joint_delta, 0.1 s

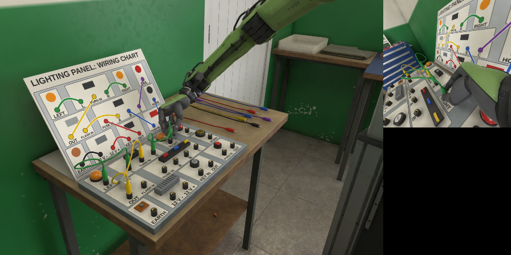R joints -37 56 43 56 117, 212 -577 876, 46 62 -63, 78 -63 -5, 0, tips 15 37 124, 16 58 125, 7 45 63, -10 44 55. Torso joints 825. Camera 702 93 1332, -58 -67 -47, -76 65 1

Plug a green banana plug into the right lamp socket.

R506493493497499500t504526489i505475488m500500500r500500500
